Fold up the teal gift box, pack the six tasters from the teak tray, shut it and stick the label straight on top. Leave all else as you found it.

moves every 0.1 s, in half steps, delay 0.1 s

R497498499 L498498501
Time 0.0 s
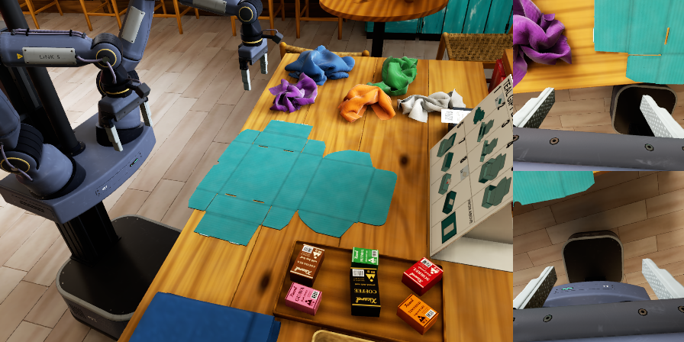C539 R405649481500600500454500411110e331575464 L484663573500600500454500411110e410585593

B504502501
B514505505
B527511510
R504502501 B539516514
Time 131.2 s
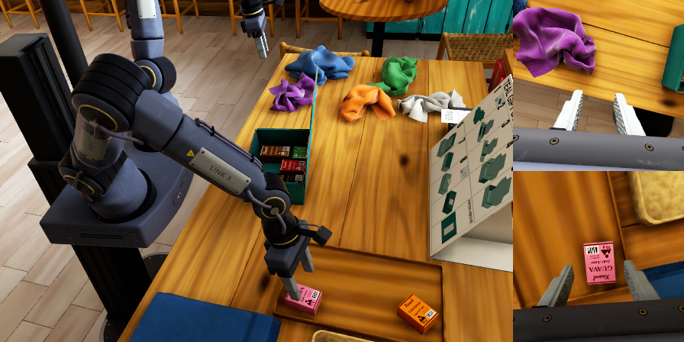C539 R507686385523597489456500410067e439571391 L492644581518598498487500401040e414552561

R496548498500500500496
R498538500
R498520500
R498506500498500500506
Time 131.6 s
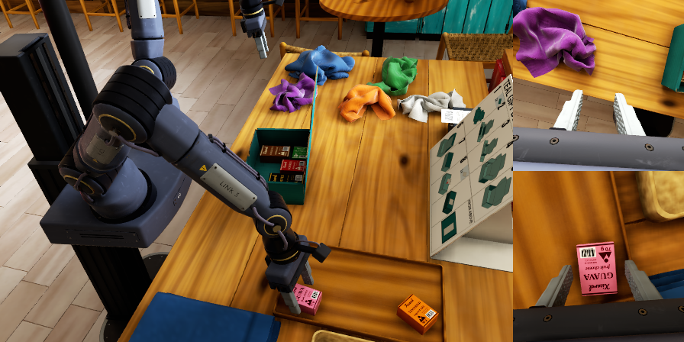C539 R506695385523597489456500410067e445576391 L492644581518598498487500401040e414552561

R498500500
R498500500500500500475
hold
hold
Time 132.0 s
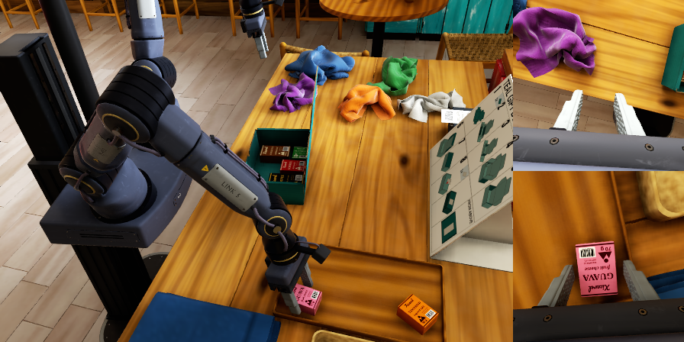C539 R506696385523597489456500410063e446576391 L492644581518598498487500401040e414552562

hold
hold
hold
R498494500
R500472500500500498490
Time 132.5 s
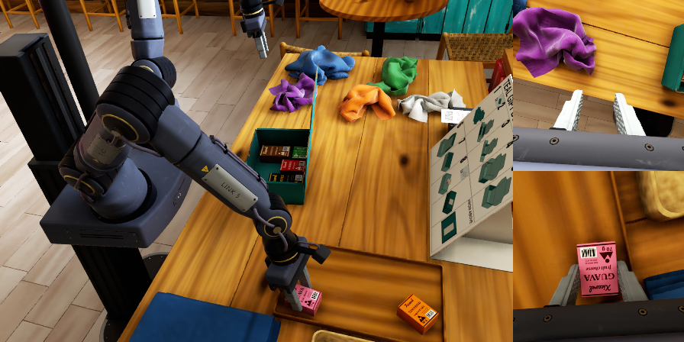C539 R506696385523597489456500410046e446576391 L492644581517598498487500401040e414552561

R500446502
R498426500e454470495
R498426500
R498452498
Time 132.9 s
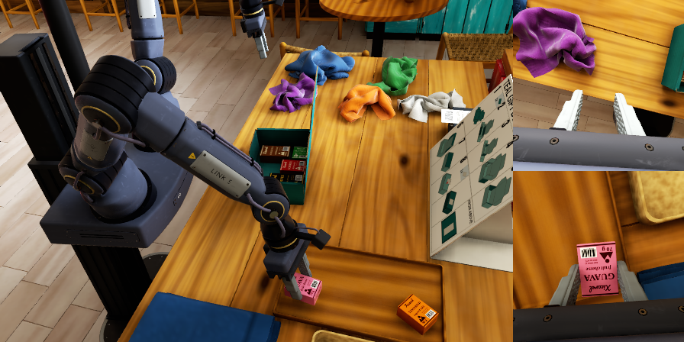C539 R506684385524596488456500410045e440571391 L492644581517598498487500401040e414552562

R500480500
hold
hold
hold
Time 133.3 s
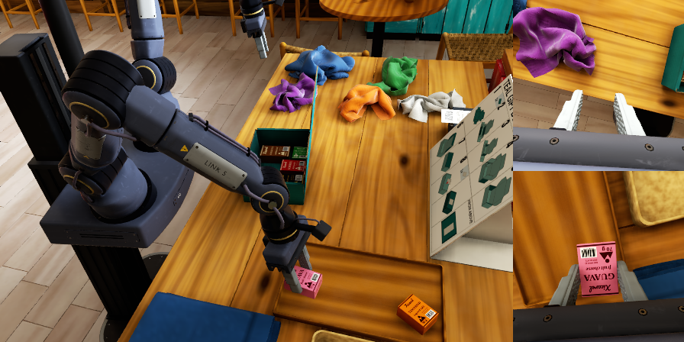C539 R506680385523597489456500410045e436569391 L492644581517598498487500401040e414552561

hold
R496472512
R491448530500498500500
R483446562500492500500
R476468588500490500500
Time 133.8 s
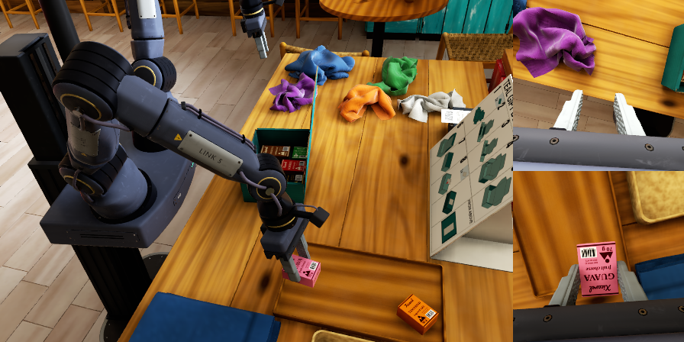C539 R505674389524596489457500410045e433566392 L492644581517598498487500401040e414552561

R474482603500490500500
R474488607500490502500
R476492610500488502500
R480494610500490500500
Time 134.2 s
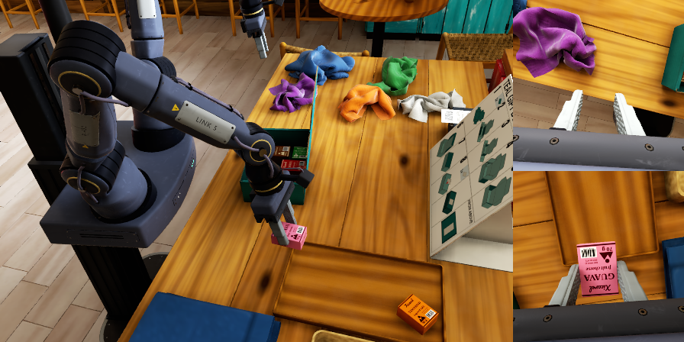C539 R500670411524597490465499406045e430561399 L492644581517598498487500401040e414552561

R478498610502490500500
R476500608502490500500e517498530
R478500608500492500500e523500535
R482498610500492500500
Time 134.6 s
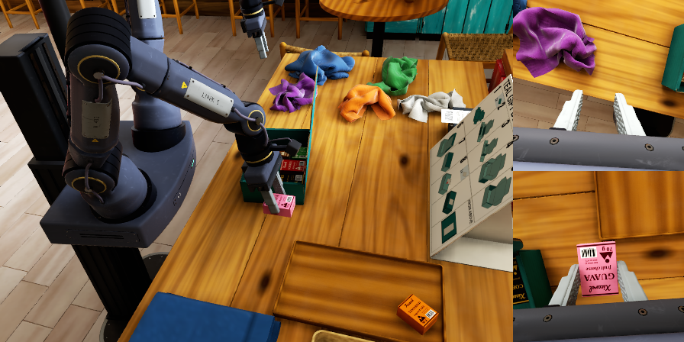C539 R496670434525597492471500404045e433559407 L492644581517598498487500401040e414553561

R484498614502492500500
R484498608502494500500
R486500612500494500500
R488500616500494500500
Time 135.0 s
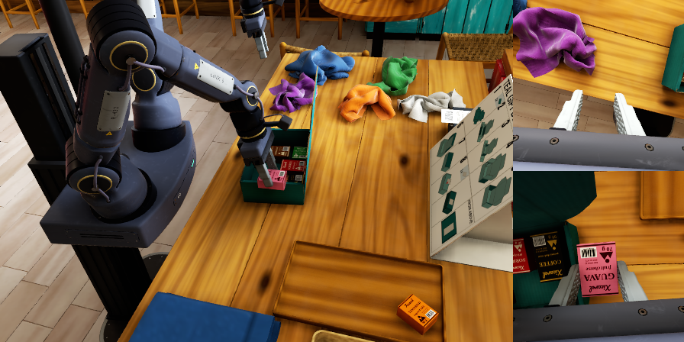C539 R493670457525597494476500403045e439559417 L492644581518598498487500401040e414553561

R490500614500494500500
R492498604502494500500
R490500604502494498500
R490506600502494498500e529522565
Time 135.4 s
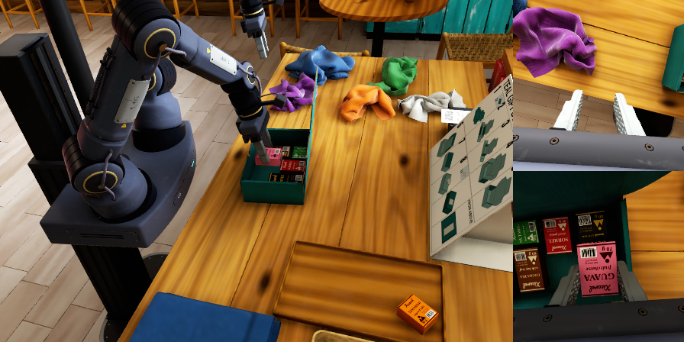C539 R491670481525597495480500402045e445562431 L492644581518598498487500401040e414553562

R492524584500496500500
R497538566
R499528536
R500508510
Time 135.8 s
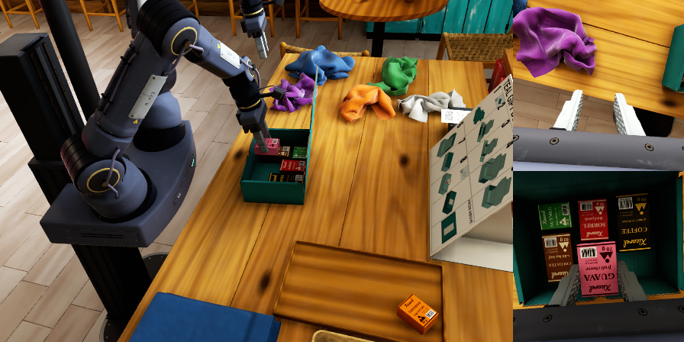C539 R490676498525597495482499402045e451567445 L492644581517598498487500401040e414552561

hold
hold
hold
hold
hold
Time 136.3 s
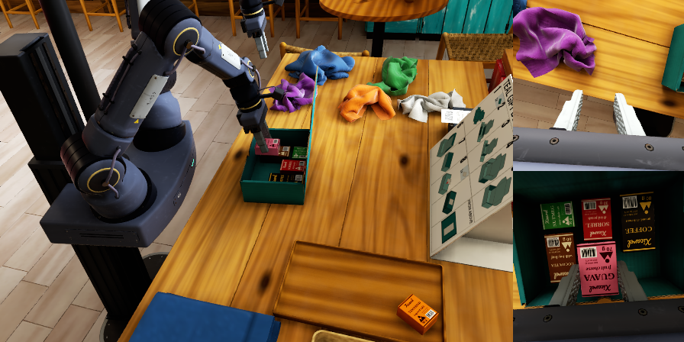C539 R490676498525597495482500402045e452568447 L492644581517598498487500401040e414552561

R496498496
hold
R498498498
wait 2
R498528500
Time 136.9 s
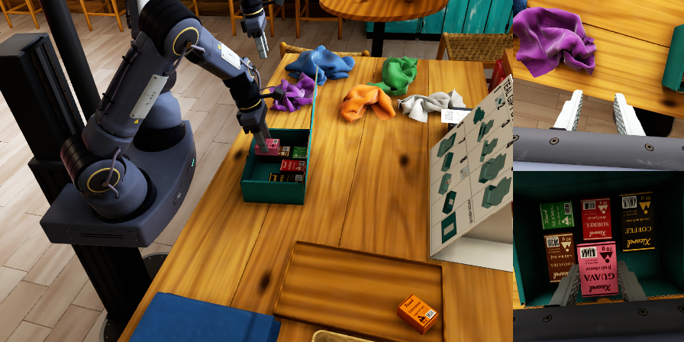C539 R490676498525597495482500402045e452568447 L492644581517598498487500401040e414552561

R500556502500498498500
R500568500
R498564500
R498558498
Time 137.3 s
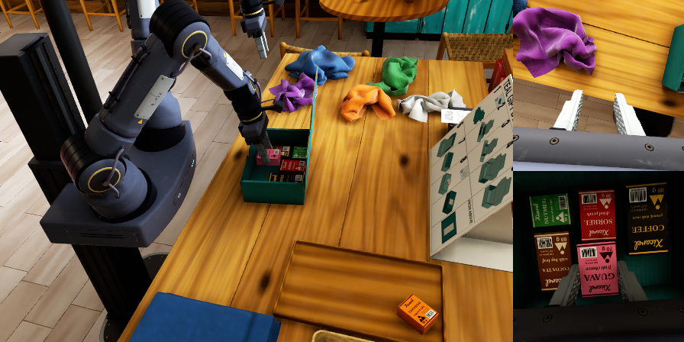C539 R491687499526597495483500401045e455572452 L492644581517598498487500401040e414552561

R498548498500500500514
R498526500502500500507
hold
R498498498
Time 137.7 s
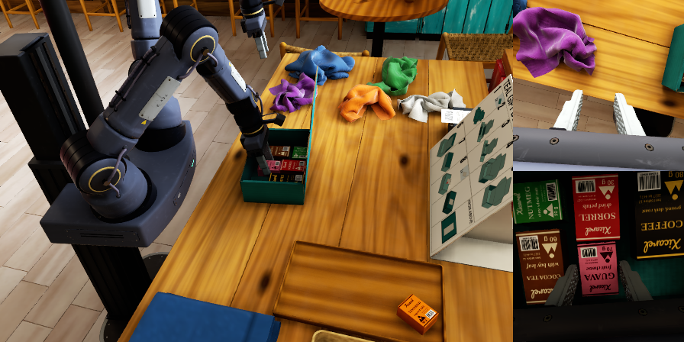C539 R491696499526597496483500401059e458577457 L492644581517598498487500401040e414552561

R498498498
hold
hold
hold
hold
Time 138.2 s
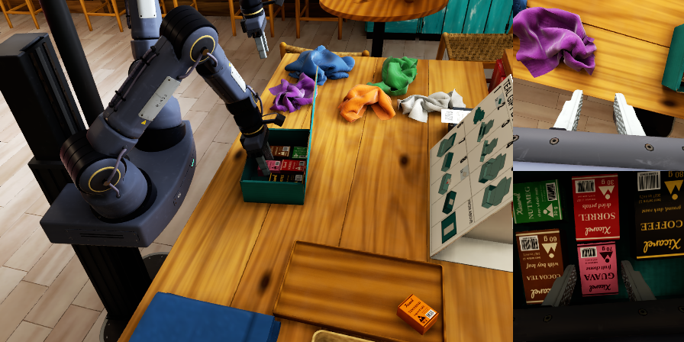C539 R491696499526597496483500401052e458577457 L492644581517598498487500401040e414552561

hold
R498472502
R498442502e489476470
R496416498e479464454
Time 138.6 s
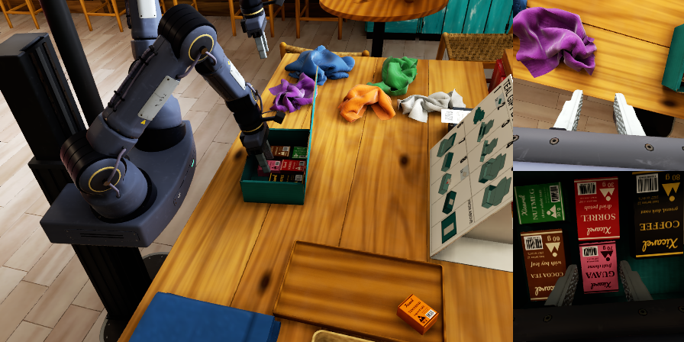C539 R491692499526597496483500401052e457576456 L492644581517598498487500401040e414552561

R494406486498498500505e471458445
R499424454498492500500
R506446418498484498510
R510474394498480498500
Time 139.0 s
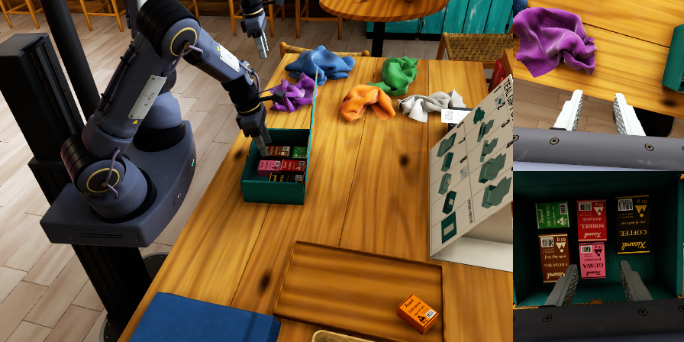C539 R490676493526596496487500401052e452567445 L492644581518598498487500401040e414552561

R510490388496480498512
R508500390496480498500
R508500392498480498505
R510498392498480498500
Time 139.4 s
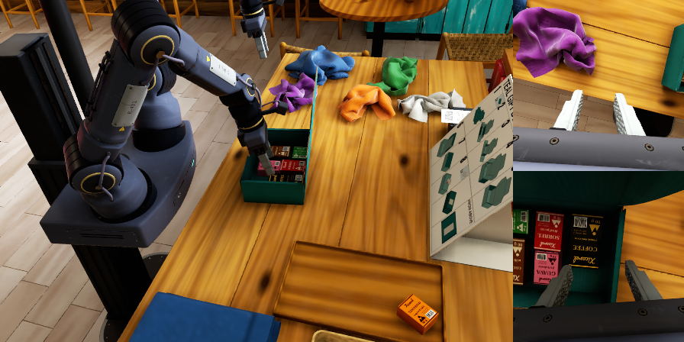C539 R493674470528596499503498400072e446562427 L492644581517598498487500401040e414552561

R514498394496480498503
R522496394496480498500
R530494397496480498503
R536494401496480498500e481514434
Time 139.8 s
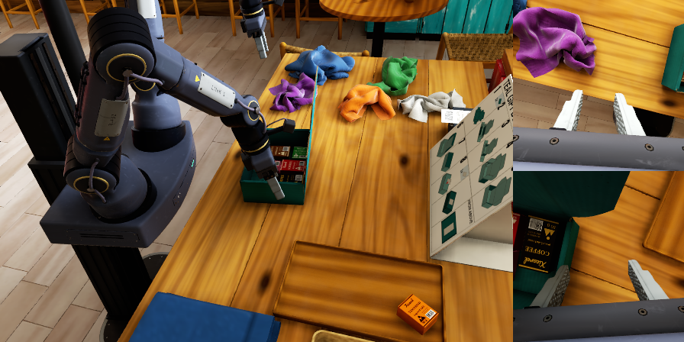C539 R497673448530596501517496402078e440561412 L492644581517598498487500401040e414552561

R542496403496480498500
R548498409498482498500
R556500415498482496500
R564500417496484496500
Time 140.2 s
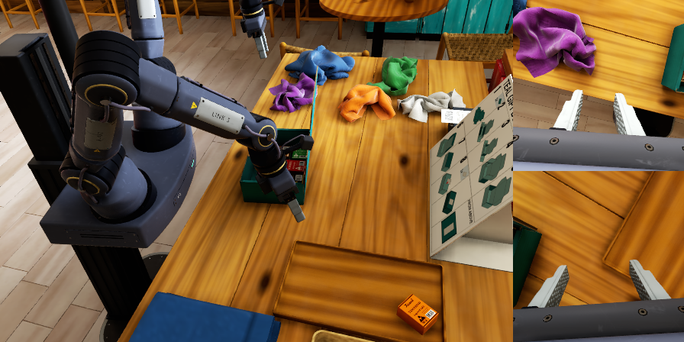C539 R507673428531595504531494405078e437565399 L492644581518598498487500401040e414553561

R566500425496484496505
R572502428496484498500
R578506424496486498500
R578506428498486496500
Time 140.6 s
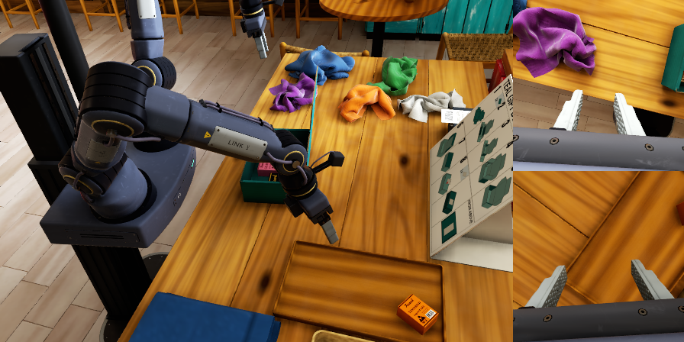C539 R522673412532595505542491410083e441573390 L492644581518598498487500401040e414553562

R576506430498486496497
R574504430496486496500
R576502428496486496507e537568473
R578500424496486496500
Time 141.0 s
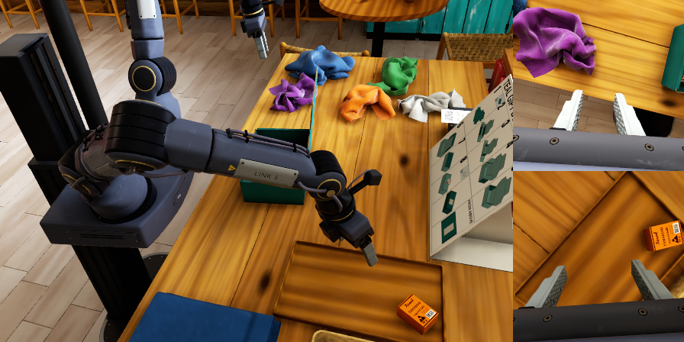C539 R539675396533594507551488415082e448585383 L492644581518598498487500401040e414553562

R576502426498486496500
R578504430498486496500
R574508430496486496500
R557516445496490496500
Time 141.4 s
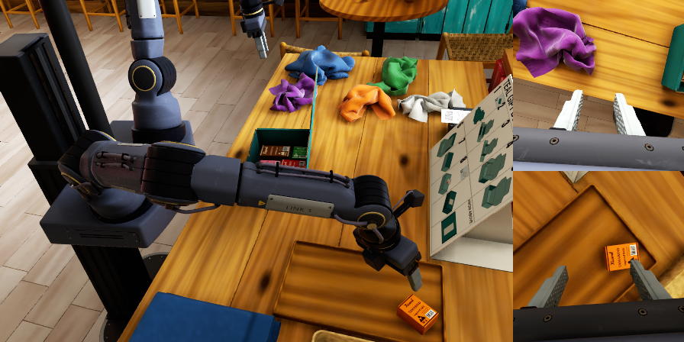C539 R555676381533594509559487421080e457601380 L492644581518598498487500401040e414552562

R539522461498492496500
R518514480498496498500
hold
hold
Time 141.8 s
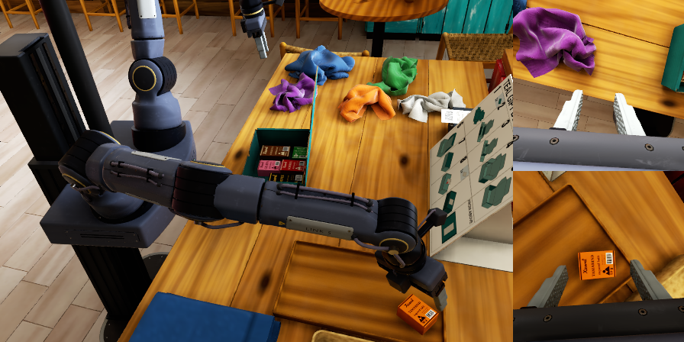C539 R562680373534593510563485424080e466615385 L492644581518598498487500401040e414552562

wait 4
R498498502
hold
hold
hold
R502518500
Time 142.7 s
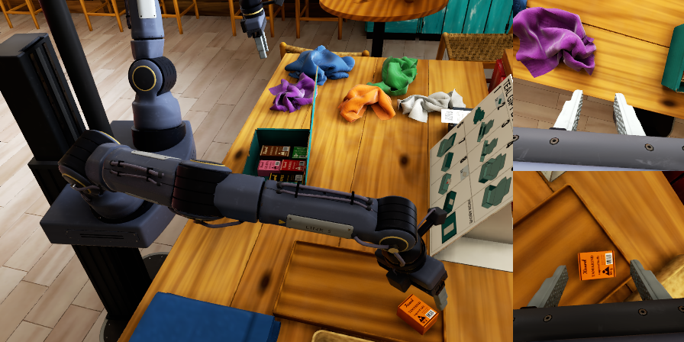C539 R562679374534593509563484424080e466615385 L492644581517598498487500401040e414552562

R504538498
R504550498500502500500
R502550498
R500548500
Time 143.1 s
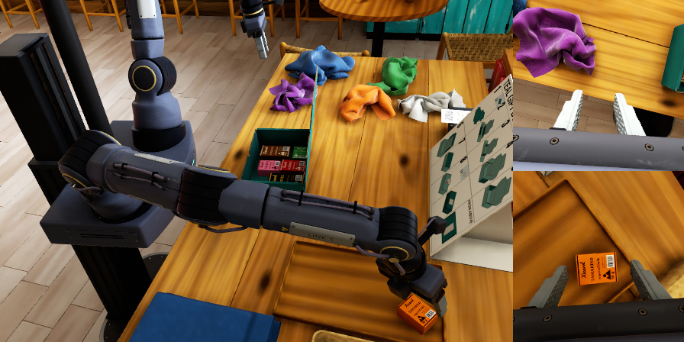C539 R563686373534593509563485424080e467619386 L492644581517598498487500401040e414552562

R496538502
R496522502
hold
hold
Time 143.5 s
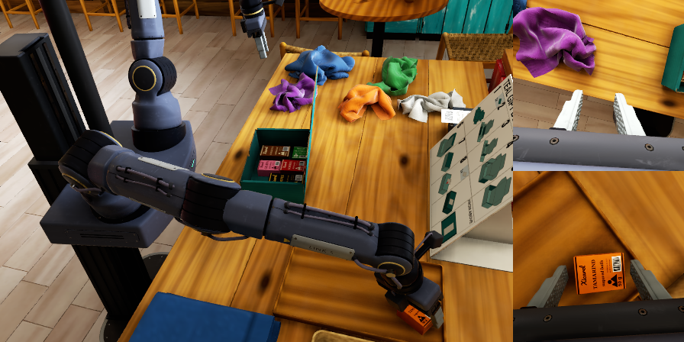C539 R563695373534593509562485423080e468623386 L492644581517598498487500401040e414552562

R498496502500500500474
hold
hold
hold
hold
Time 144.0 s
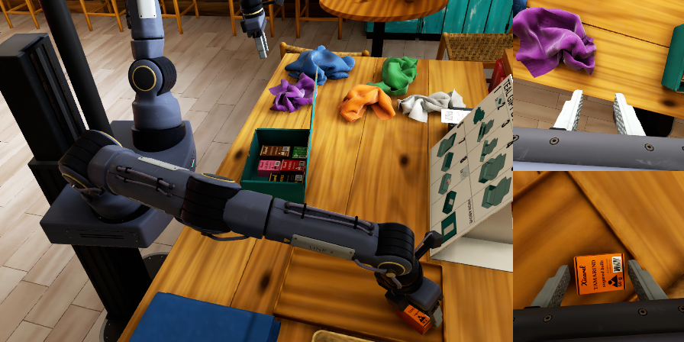C539 R563694374534593509562485423067e468623386 L492644581518598498487500401040e414552562

hold
R498494500
R500474502
R502446502
R502424502
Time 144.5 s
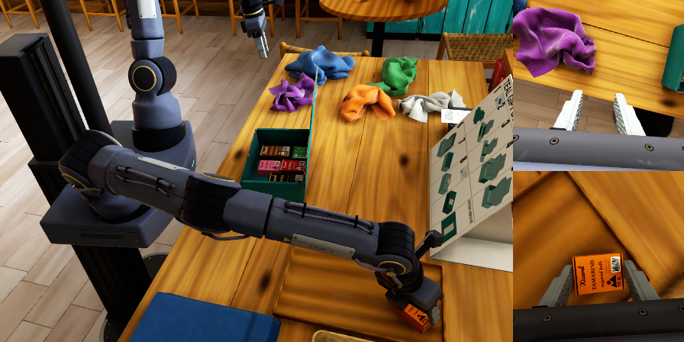C539 R563693374534593509562485423063e468623386 L492644581517598498487500401040e414552562

R500422498
R498448498
R498480500
hold
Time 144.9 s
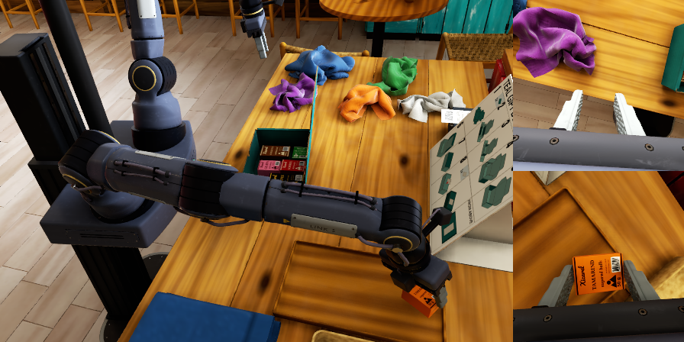C539 R564679373534593509562484423063e468616387 L492644581518598498487500401040e414552562

hold
R492472510500502498500
R482450520500504498500
R463452535502508500500e459434473
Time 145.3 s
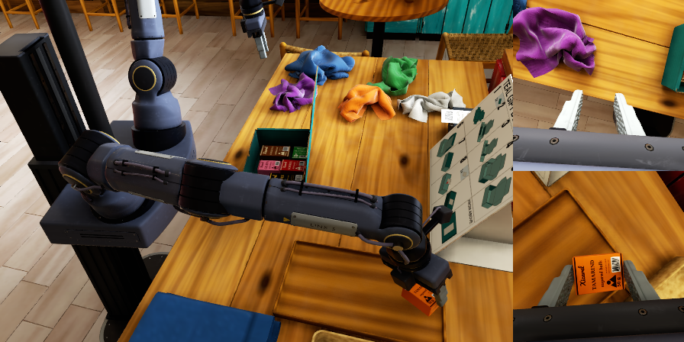C539 R564677374535593509562484423063e467614387 L492644581517598498487500401040e414552562

R445476549504512502500
R435488559504514502500
R422492570504516502500
R416494578504518502500
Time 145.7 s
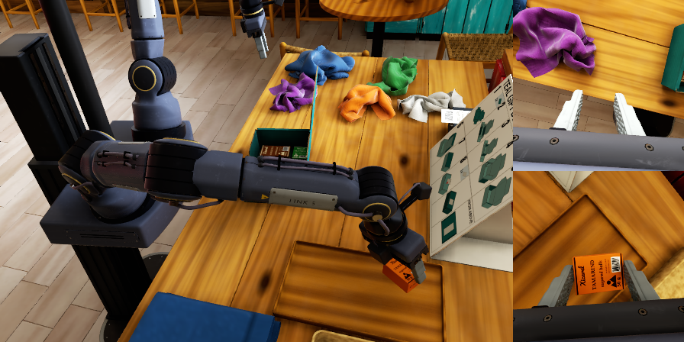C539 R554671383535593507555486418063e457599381 L492644581517598498487500401040e414552562

R416492578504518502500
R418492578504518502500
R418494576504518504500
R416496576504518504500
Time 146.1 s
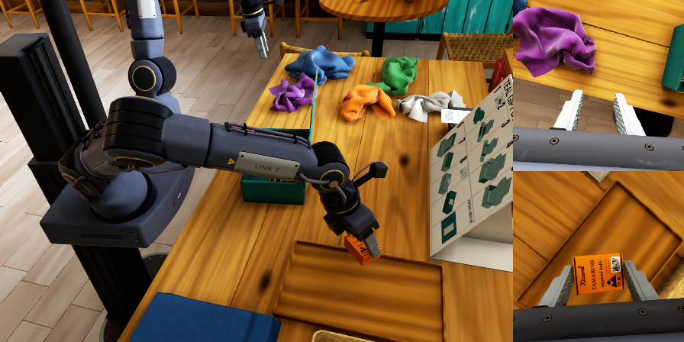C539 R537669400536593505544488411063e446582384 L492644581517598498487500401040e414552562

R416498574504520502500e467450531
R418500576504520502500e471456535
R424498578504518502500
R428498582504518502500
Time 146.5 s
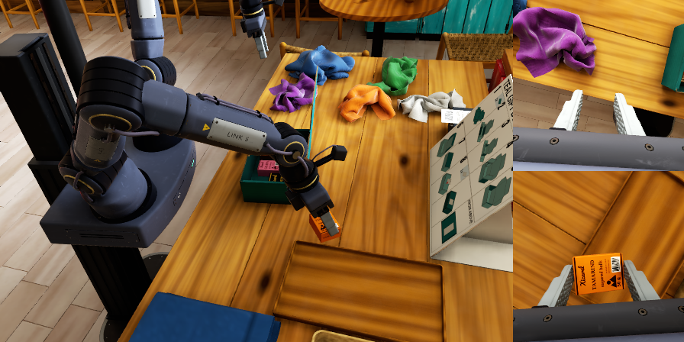C539 R520669415535594502531491405063e439570392 L492644581517598498487500401040e414553561

R432498583504520502500
R434500583506520502500
R434500589506520502500
R438500595504522500500
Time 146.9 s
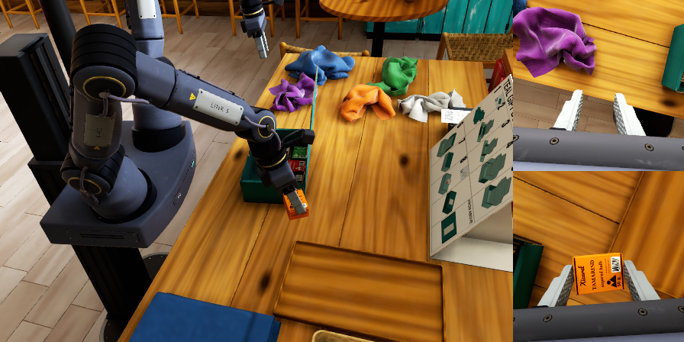C539 R506669433534594500517494402063e435563402 L492644581517598498487500401040e414553562

R444498597504522500500
R450500597504520502500
R458502595504520502500
R462504599504520500500e529502563
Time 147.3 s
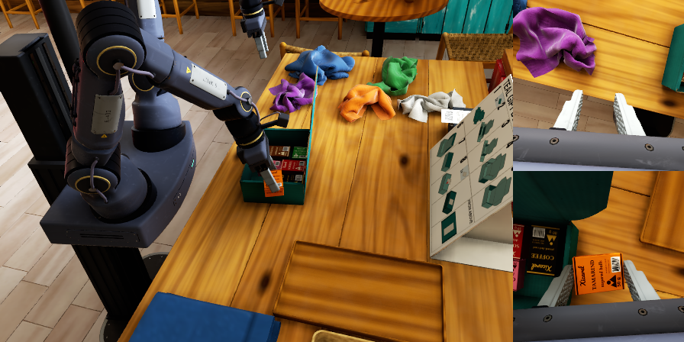C539 R494669454533594498502497400063e436559414 L492644581517598498487500401040e414553561

R468502603504520500500
R472510601504518500500
R476530580504514500500
R481538554504510500500
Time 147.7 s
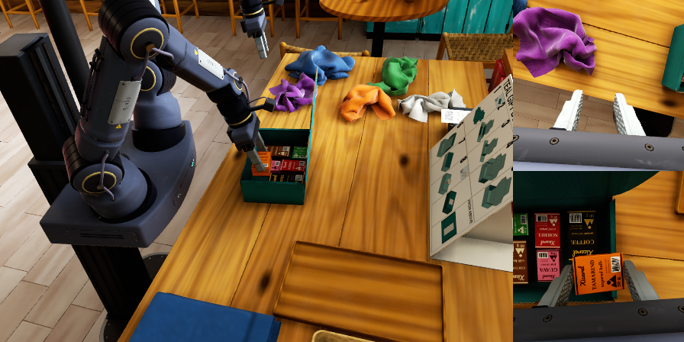C539 R487671475532595495488499401063e442560429 L492644581517598498487500401040e414552561

R489524524
hold
R498498498
hold
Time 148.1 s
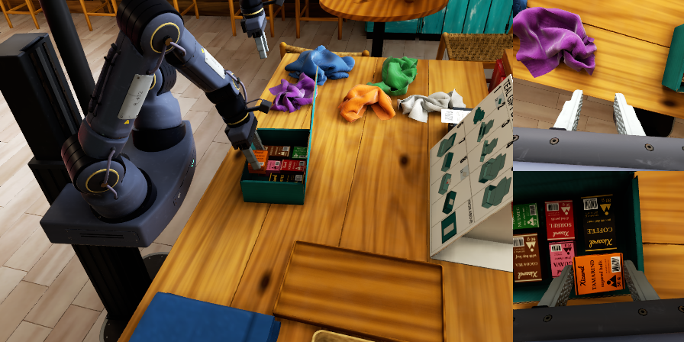C539 R485676482532595495483500401063e446562437 L492644581517598498487500401040e414552561

R496506498494500500500
R494526496482500502500
R492548496478500504500
R494566496482500502500
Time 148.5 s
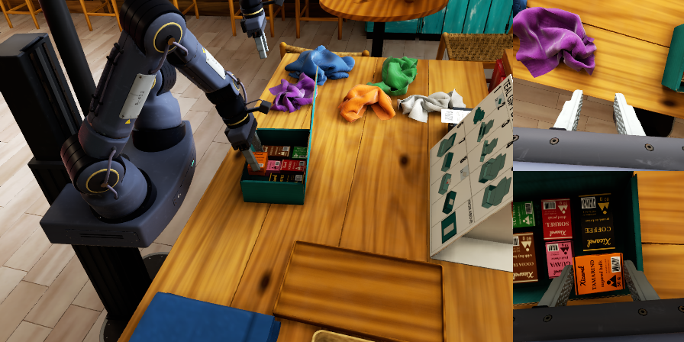C539 R485679482531594489483495402063e447563441 L492644581518598498487500401040e414552561

R496570498
R498560498498500500500
R498542498500500500514
R500518500500500500506
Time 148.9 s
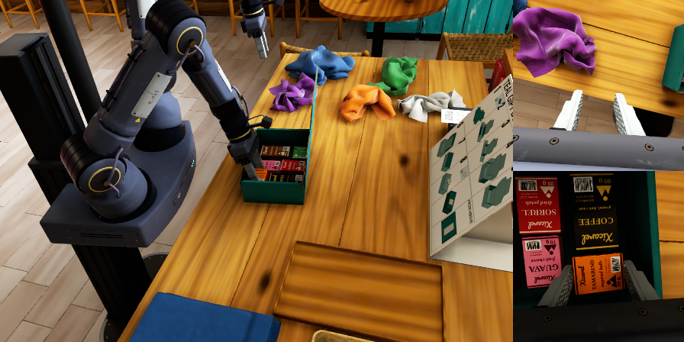C539 R484693482530594481483486402063e454571453 L492644581517598498487500401040e414552561

hold
R498500498
hold
hold
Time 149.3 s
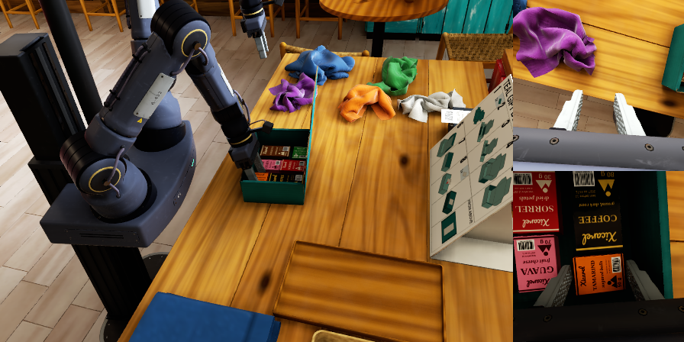C539 R484695482530594481483486402069e455573455 L492644581518598498487500401040e414552561

hold
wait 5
R498468498 L502494484502510502500
R498436500 L509488468504520502500
R498408502e467458443 L513484454504528502500
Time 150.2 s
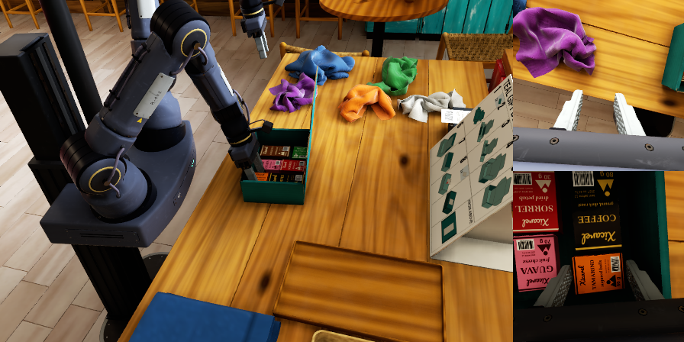C539 R484693482530594481483486402069e454571453 L492644580517599498485500401040e414552561

R498398498500496502500e463458435 L513486452504530504500
R502402482498486506500e464462425 L515486448504534504500
R505418460496476510500 L517482450504536504500
R507436446496470514500 L517480450504534504500
